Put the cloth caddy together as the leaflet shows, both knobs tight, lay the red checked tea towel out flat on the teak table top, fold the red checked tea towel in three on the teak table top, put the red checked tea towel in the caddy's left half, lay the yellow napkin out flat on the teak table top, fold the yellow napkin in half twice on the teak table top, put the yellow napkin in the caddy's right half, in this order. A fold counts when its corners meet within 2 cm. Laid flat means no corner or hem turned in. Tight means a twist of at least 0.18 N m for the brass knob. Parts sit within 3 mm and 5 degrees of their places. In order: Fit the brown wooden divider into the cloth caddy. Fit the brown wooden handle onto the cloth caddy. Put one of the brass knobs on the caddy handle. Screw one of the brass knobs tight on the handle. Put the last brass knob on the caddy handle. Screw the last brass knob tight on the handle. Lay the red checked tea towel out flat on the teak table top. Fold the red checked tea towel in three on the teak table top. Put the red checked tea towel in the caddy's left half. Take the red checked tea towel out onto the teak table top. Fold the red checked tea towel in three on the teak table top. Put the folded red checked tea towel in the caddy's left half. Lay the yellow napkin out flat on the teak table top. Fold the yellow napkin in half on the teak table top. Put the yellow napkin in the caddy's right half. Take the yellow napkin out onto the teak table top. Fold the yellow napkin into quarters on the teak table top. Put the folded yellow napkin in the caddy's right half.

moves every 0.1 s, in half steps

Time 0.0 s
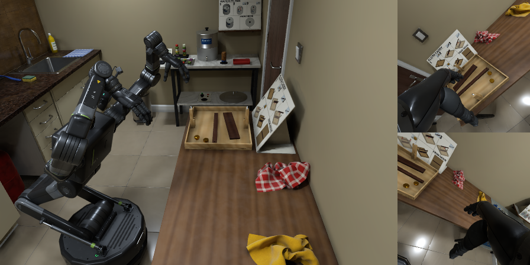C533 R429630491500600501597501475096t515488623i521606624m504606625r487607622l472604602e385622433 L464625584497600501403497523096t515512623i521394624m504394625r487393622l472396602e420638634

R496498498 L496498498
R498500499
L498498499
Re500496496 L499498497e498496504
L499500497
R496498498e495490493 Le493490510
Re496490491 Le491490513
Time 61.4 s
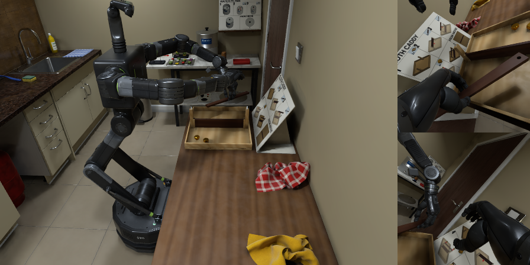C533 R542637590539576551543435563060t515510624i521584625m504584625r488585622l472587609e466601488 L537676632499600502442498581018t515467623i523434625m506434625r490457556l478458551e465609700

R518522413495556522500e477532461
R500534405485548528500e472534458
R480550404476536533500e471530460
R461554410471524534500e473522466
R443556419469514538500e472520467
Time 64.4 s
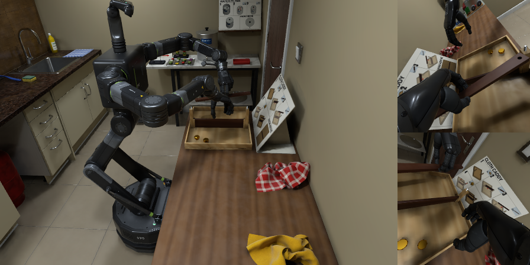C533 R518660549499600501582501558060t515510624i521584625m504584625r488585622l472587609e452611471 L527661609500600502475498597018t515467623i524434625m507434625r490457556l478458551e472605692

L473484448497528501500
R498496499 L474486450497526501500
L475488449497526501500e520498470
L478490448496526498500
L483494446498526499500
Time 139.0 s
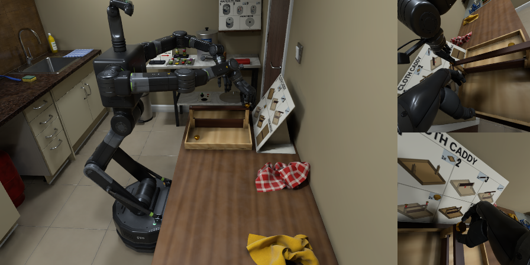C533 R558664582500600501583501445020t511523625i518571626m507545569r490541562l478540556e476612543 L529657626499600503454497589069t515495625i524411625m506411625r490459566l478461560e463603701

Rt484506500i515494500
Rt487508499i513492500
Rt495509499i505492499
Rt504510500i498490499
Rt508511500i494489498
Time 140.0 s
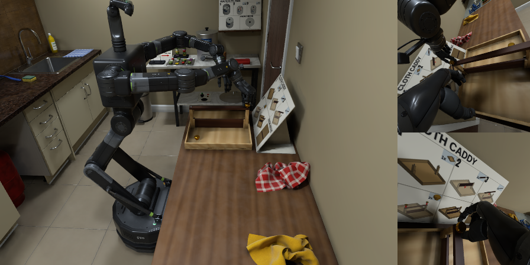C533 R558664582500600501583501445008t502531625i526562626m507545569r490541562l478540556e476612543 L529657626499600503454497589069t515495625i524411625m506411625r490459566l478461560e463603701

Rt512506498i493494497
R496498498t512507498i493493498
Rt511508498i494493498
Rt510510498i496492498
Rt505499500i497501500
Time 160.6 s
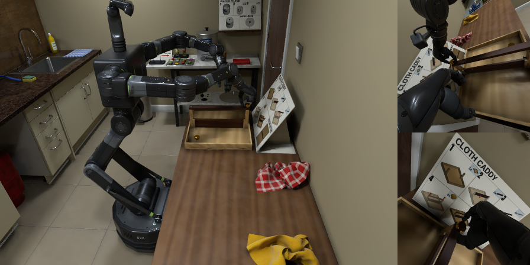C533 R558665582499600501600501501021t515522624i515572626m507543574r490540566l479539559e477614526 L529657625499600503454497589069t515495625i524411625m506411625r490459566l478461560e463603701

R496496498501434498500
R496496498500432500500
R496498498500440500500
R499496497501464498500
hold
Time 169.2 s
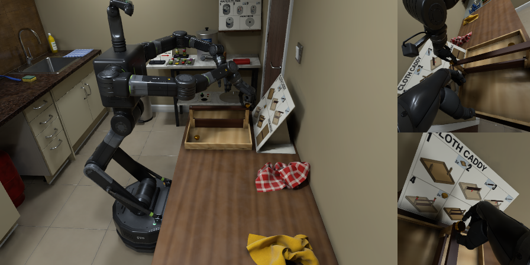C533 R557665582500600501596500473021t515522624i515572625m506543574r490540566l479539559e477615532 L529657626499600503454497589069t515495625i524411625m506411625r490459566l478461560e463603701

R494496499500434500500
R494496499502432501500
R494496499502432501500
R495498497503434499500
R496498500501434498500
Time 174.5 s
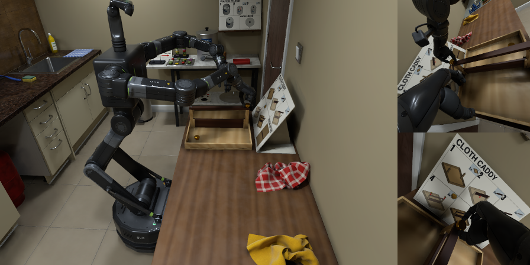C533 R557665582499600502600501493010t511532624i516570625m506545562r490543556l478542551e476618525 L529657626499600503454497589069t515495625i524411625m506411625r490459566l478461560e463603701

R497496505500524500500
R497496505498522499500
R497496505500522500500
R498496504500522500500i501490498
R498496504501522498500
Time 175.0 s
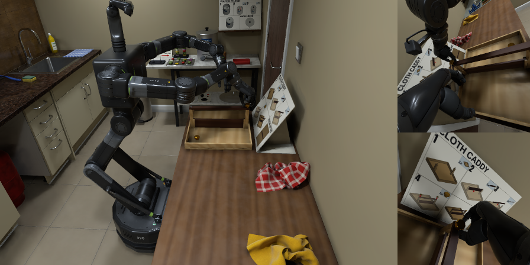C533 R557665581500600501596501473009t512532624i515568625m506545562r490543556l478542551e477618531 L529657625499600503454497589069t515495625i524411625m506411625r490459566l478461560e463603701

R496496503501522498500
R496496503502520501500
R498496504502512501500
hold
Rt509513496i501493498
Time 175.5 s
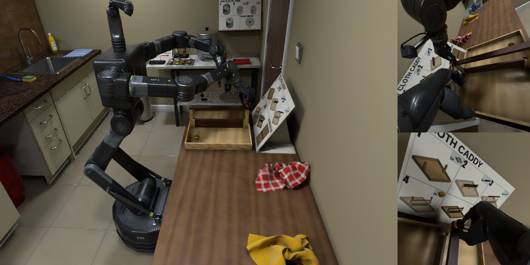C533 R556665581500600501591501460009t513533624i515567625m506545562r490543556l478542551e477617534 L529657625499600503454497589069t515495625i524411625m506411625r490459566l478461560e463603701

hold
R498498499500500500500t509512497
Rt503505499i500497500
Rt498499500i500501500
Rt498498500i500503501
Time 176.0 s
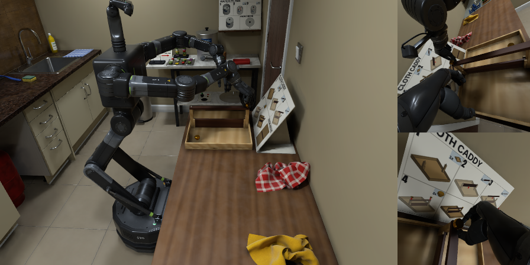C533 R556665580500600501591500459008t514533624i515566625m506545562r490543556l478542551e477617534 L529657626499600503454497589069t515495625i524411625m506411625r490459566l478461560e463603701

Rt499498500i500503500
Rt500498500i500503500
Rt500497500i500504500
Rt501492500m500499505r500499502l500499503
Ri500501500m500498507r500498506
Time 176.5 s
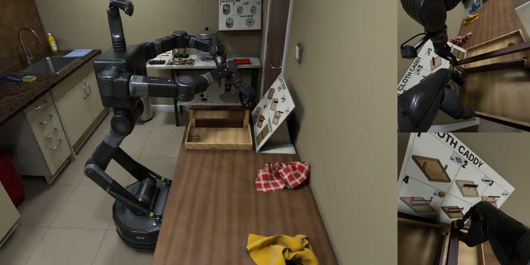C533 R556665581500600501591501459016t513528624i515572625m506544563r490543556l478541552e477617534 L529657626499600503454497589069t515495625i524411625m506411625r490459566l478461560e463603701

Rt502494500m500498508r500499505l501498506
Rm500500506r500497504l501499504
Rm500501505r500498504l500500503
Rm500500502l500500502
Rm500500502
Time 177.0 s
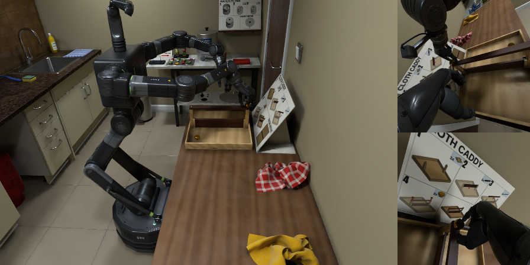C533 R556665581500600501591501459021t515522624i515572625m506543573r490539564l478540558e477617534 L529657626499600503454497589069t515495625i524411625m506411625r490459566l478461560e463603701

Rr500501502
Rm500501501l500500501
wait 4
R496498498500494500500
R496498500500472500500
R494498499500448500500
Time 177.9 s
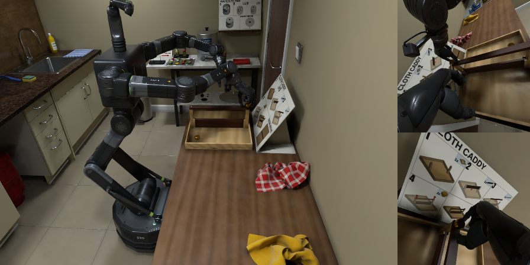C533 R556665581499600500596501471021t515522624i515572625m506544574r490540566l478540559e477618532 L529657626499600503454497589069t515495625i524411625m506411625r490459566l478461560e463603701

R495496497500436500500
R495496497503432499500
R494498499503432499500
R493498501502432501500i501498500
R493498505500434500500
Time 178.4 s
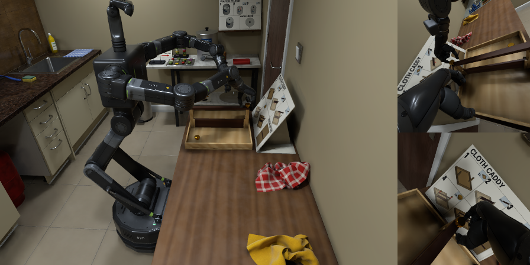C533 R556665581499600500596501527023t515522624i514576625m506544574r490540566l478540559e476621519 L529657625499600503454497589069t515495625i524411625m506411625r490459566l478461560e463603701

R494498508502432501500i502495500
R493498505502436501500i502493500
R491498504502460501500i502491500
R491498500i501490499
R497498496500504500500i501489499
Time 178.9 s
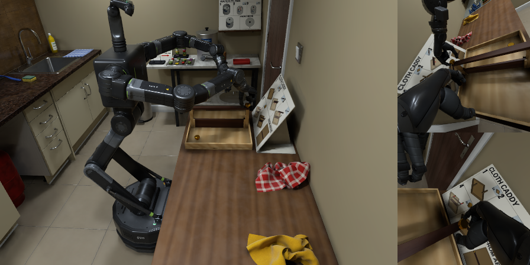C533 R556665582499600500581500559024t515522624i514577626m506544574r490540566l478540559e475622518 L529657626499600503454497589069t515495625i524411625m506411625r490459566l478461560e463603702

R497498496i502488499
Ri502487498
hold
R494498495i501487498
R494498495499504502500
R494498495500518500500i502487497
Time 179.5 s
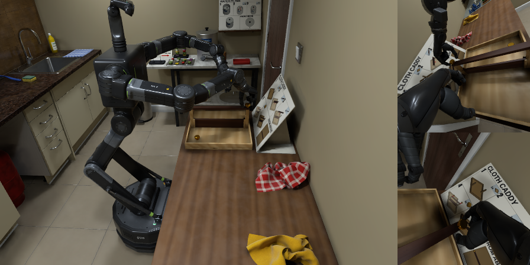C533 R556665583499600501583500555023t515522624i515575626m506544574r490540566l478540559e475622518 L529657626499600503454497589069t515495625i524411625m506411625r490459566l478461560e463603702

R494498495500534500500i502486497
R494498495500542500500i502485497
R494496495499544502500
R495496493499544502500
R495496493499542502500
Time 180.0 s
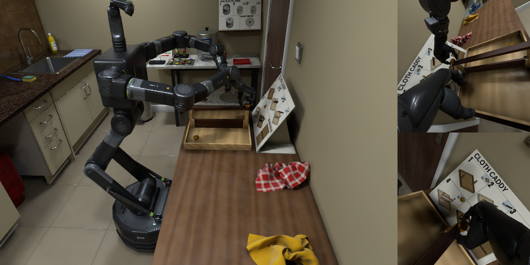C533 R556665582499600501597501525021t515522624i516570625m506544574r490540566l478540559e475621519 L529657626499600503454497589069t515495625i524411625m506411625r490459566l478461560e463603702

R497496494498528499500i500489497
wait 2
Ri500492498
Ri500494499
Rt500504500i499500500
R497498494i499502500
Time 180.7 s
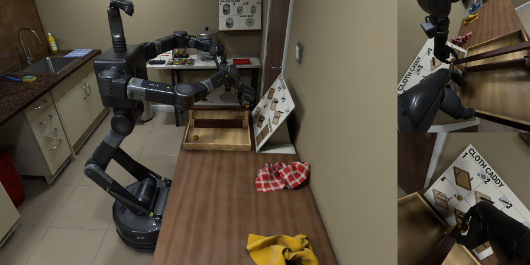C533 R556665582500600501599500517019t515522624i515569625m506544574r490540566l478540559e476621521 L529657625499600503454497589069t515495625i524411625m506411625r490459566l478461560e463603701

R498498495t500504500
Rt500504500i500501500
Ri500501500
Rt500503500
R498498499t500503500
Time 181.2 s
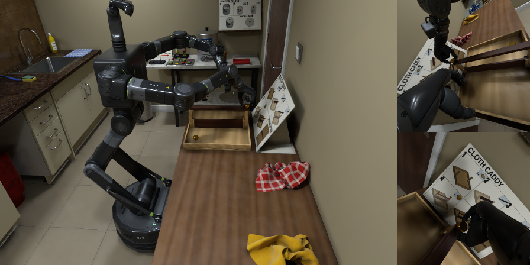C533 R556665582499600500599500516015t515528624i515572625m506544574r490540566l478540559e476621521 L529657625499600503454497589069t515495625i524411625m506411625r490459566l478461560e463603701

Rt500503500i500501500
Rt500501500i500498500
Rt501506498i501493499m500500498r500500498l501500499
Rt501511497i501488498m500500497r500500497l501500497
Rt501509497i501491498m500500497
Rt501508498i501493499m500500497r500500497
Rm500500497r500500497l500500498
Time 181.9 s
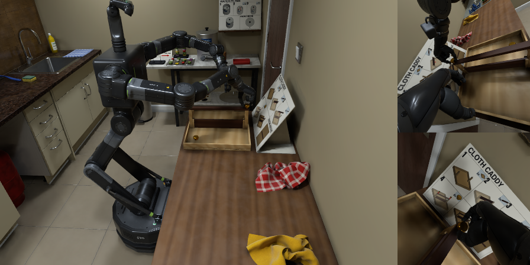C533 R556665582500600500599500516012t515530624i516569625m506544570r490540562l479540556e476621521 L529657625499600503454497589069t515495625i524411625m506411625r490459566l478461560e463603701

Rm500500497l500500498
Rt501509498i501492498m500500497r500500497l500500498
Rm500500497l500501498
Rm500500497r500501497l500501498
Rt501510497i501491498m500500497l500501498
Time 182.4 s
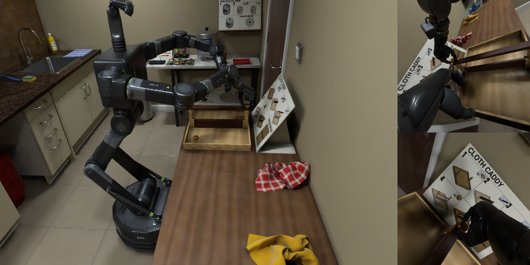C533 R556665582500600500599500516012t515530624i516569625m506544565r490540558l479541553e476621521 L529657625499600503454497589069t515495625i524411625m506411625r490459566l478461560e463603701

Rm500500497l500501498
Rm500501498r499501499
Rl500501499
Rt501511497r500501499
Ri501490498r500502499
hold
hold
Rt501512497
Ri501489497
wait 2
R496498498502506501500
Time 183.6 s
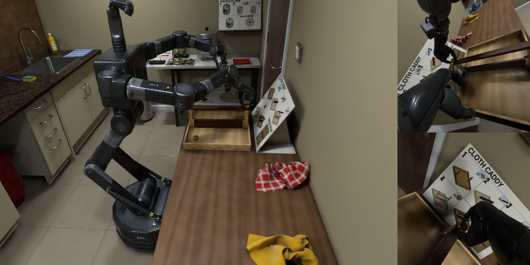C533 R556665582500600500599500516012t515530624i516568625m506545563r490543556l478542551e476621521 L529657626499600503454497589069t515495625i524411625m506411625r490459566l478461560e463603701

R496498498502524501500
R496498498500542500500
R497498496498554499500
R498496495498558499500
R498496495500558500500
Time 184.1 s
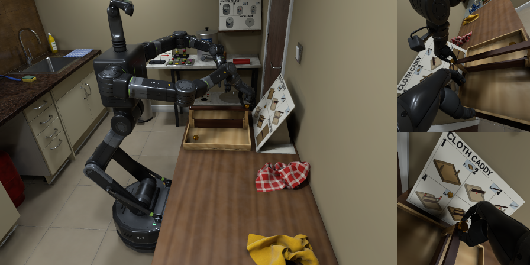C533 R556665582500600501597500478012t512530624i516569625m506545563r490543556l478542551e476620528 L529657626499600503454497589069t515495625i524411625m506411625r490459566l478461560e463603702

R498496495500552500500t506511497
R497498496500534500500
Rt509512497i500489498
hold
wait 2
Rt510512497
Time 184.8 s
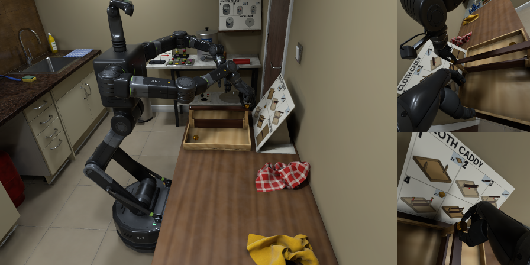C533 R556665581500600501591500460012t511530624i517569625m506545563r490543556l478542551e476620535 L529657625499600503454497589069t515495625i524411625m506411625r490459566l478461560e463603701

hold
hold
hold
R497498496500500500500t506509498i500493498
Rt497502500i500498500
Rt494499500i500501500
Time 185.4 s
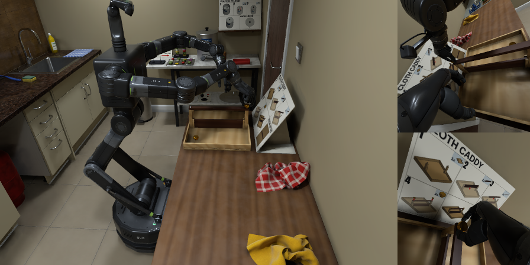C533 R556665582500600501592500460012t517530624i516569625m506545563r490543556l478542551e476620535 L529657626499600503454497589069t515495625i524411625m506411625r490459566l478461560e463603701

Rt495498500i500501500
Rt496497500i500502500
Rt498497499i500502500
hold
Rt500496500m500499502r500499502l500499501
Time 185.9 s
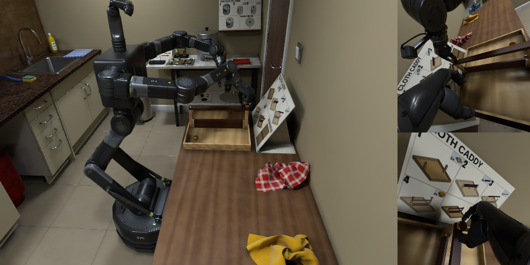C533 R556665581500600501591500460018t512526624i516572625m506545563r490543556l478542551e476620535 L529657625499600503454497589069t515495625i524411625m506411625r490459566l478461560e463603701

R497496501t502496501i500499500m500499506r500498504l500498503
Rt503497501i499499500m500498507r500497505l501498506
Rm500499507r500499506l500499504
Rm500500505l500500502
Rr500501503l500500502
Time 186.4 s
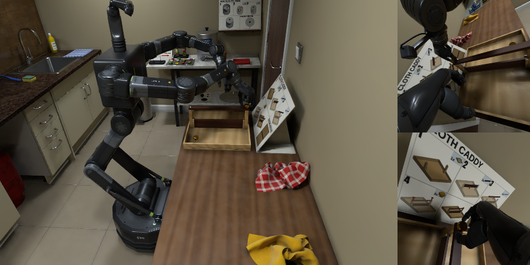C533 R556665581500600501591500460020t514522624i515572625m506543572r490541563l478540556e476620535 L529657626499600503454497589069t515495625i524411625m506411625r490459566l478461560e463603701

Rr500500502
Rm500500501r500500502
Rl501500501
Rm500500501
Rl500500501
Rr500499501l500499501
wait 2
R496498498
R494498499500496500500
R494498499500494500500
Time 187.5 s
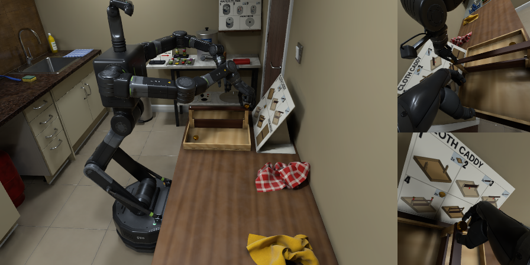C533 R556665581500600501592500460021t514522625i515572626m507543574r490540566l479539559e476620535 L529657626499600503454497589069t515495625i524411625m506411625r490459566l478461560e463603701

hold
hold
R494498499
hold
hold
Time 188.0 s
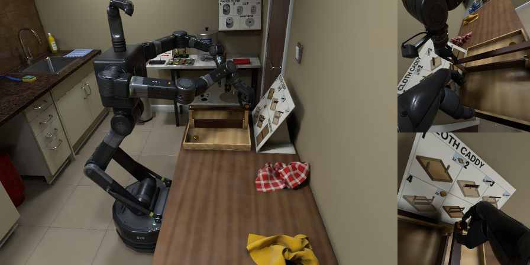C533 R556665581500600501593500462021t514522625i515573626m507543574r490540566l479539559e476620534 L529657625499600503454497589069t515495625i524411625m506411625r490459566l478461560e463603701

Ri500497500
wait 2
Rt501501500i500496499
Rt501505500i500498499
hold
Rt500505500i500499500
Rt500505500i500501500
R496496498t500504500
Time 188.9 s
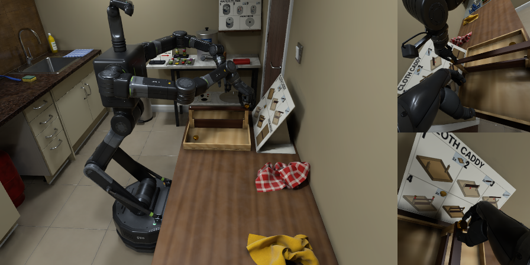C533 R555665582500600501593501462015t515528625i515574625m507543574r490540566l479539559e476620534 L529657626499600503454497589069t515495625i524411625m506411625r490459566l478461560e463603701

Rt500504500
Rt500504500
Rt500504500
Rt500500499
Rt500504498i500494499m500500499r500500499
Rt500506498i501492499m500500497r500500497l501500497
Rt500505499i500494499
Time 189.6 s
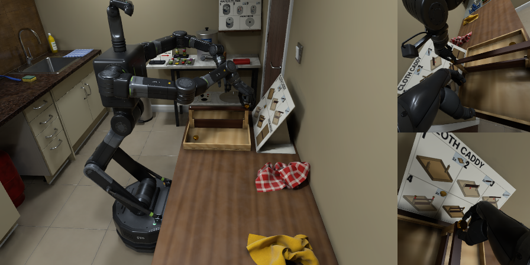C533 R555665582500600501593501462011t515532624i515573625m507543573r490540565l479539559e476620534 L529657626499600503454497589069t515495625i524411625m506411625r490459566l478461560e463603701

Rm500500497r500500497
Rm500500497r500500497l500500498
Rt500505498i501495499m500500497r500500497l500500498
Rt500506498i501494499m500500497r500500497l500501498
Rm500500497l500501498
Rr500501498
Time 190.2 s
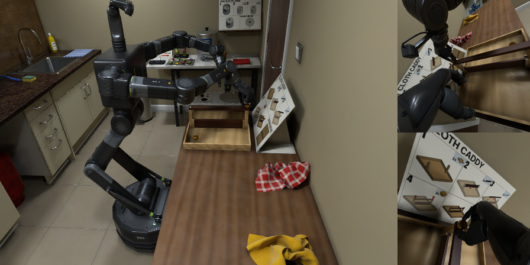C533 R555665582500600501593501462011t515532624i515573625m507543567r490540560l479540554e476620534 L529657625499600503454497589069t515495625i524411625m506411625r490459566l478461560e463603701

Rm500501498l500501498
Rt500507498i501493499m500501498r500501498
hold
Rm500501498r500501498l500501499
hold
Rt500508498i500492499l500501499
Rr499501499
Ri501492499
Rr499501499
Rt500509498i501491499r500501499
hold
Ri501491498
Ri501490498
Rt500510497
Rt501510497
